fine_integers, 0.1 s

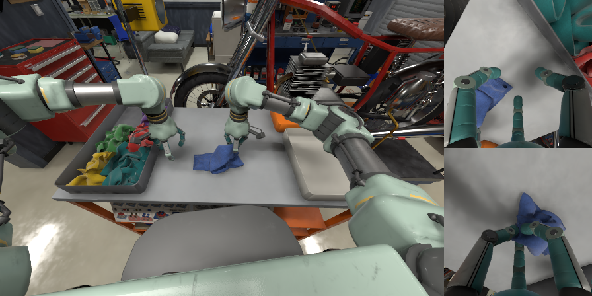R 488 -108 958, -1 0 -100, -29 96 1, 5, tips 0 -5 147, 12 6 142, -10 9 147. L 488 143 977, 0 0 -100, 37 93 0, 66, tips 0 41 147, 35 -21 146, -35 -20 147. Base. Head -7 50. Camera 104 -9 1418, 64 -7 -77, -11 -99 0
48822,-10831,95796,4609,-31016,-68,506,0,-524,14650,1173,626,14237,-956,889,14698,48763,14321,97744,5965,30821,7,6605,0,4123,14668,3541,-2083,14643,-3534,-2029,14689,0,0,0,-1152,8676

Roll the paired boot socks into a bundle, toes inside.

50329,-11985,93454,5568,-30931,-30,3308,0,2517,12326,-1545,-876,12054,2676,-1558,11159,48756,14324,97750,5966,30822,20,6618,0,4134,14665,3546,-2097,14636,-3548,-2026,14682,16,-1,0,-1152,8676
